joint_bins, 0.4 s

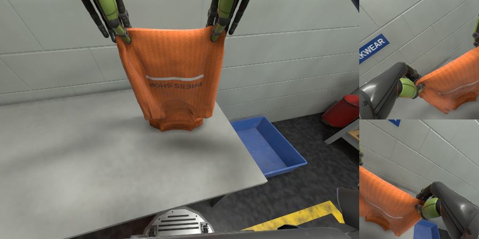R joints 117 38 -66 110 76 -98 71, 453 -103 1232, 26 14 -95, 96 0 27, 1, tips 13 42 122, 23 57 126, 3 59 126, -13 52 122, -28 52 109. L joints 133 41 -86 111 84 -84 74, 450 104 1231, 27 -14 -95, -96 0 -27, 0, tips 20 -43 123, 21 -59 126, 4 -52 125, -13 -48 121, -27 -50 109. Torso joints 359. Base. Head -3 48. Camera 98 -4 1326, 67 -4 -74, -5 -100 0

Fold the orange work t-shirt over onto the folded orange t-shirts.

128 128 128 127 128 129 127 0 128 128 128 128 128 128 128 128 128 128 128 128 128 128 128 128 128 128 127 128 128 128 0 128 128 128 128 128 128 128 128 128 128 128 128 128 128 128 128 128 128 128 128 128
